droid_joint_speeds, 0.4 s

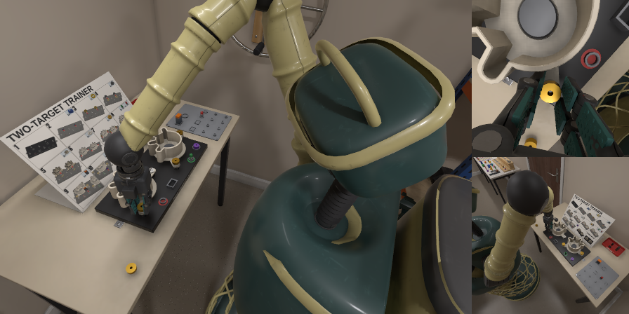R joints 150 5 43 123 -36 -42 124, 517 71 79, 0 1 -100, -85 -52 0, 24. Torso joints 420. Base. Camera 101 324 737, 31 -64 -70, -85 -51 9

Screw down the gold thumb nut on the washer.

[0.25, -0.28, -0.25, 0.00, 0.64, 0.19, 1.12, 1.00, 0.000, 0.000, 0.000, 0.000]
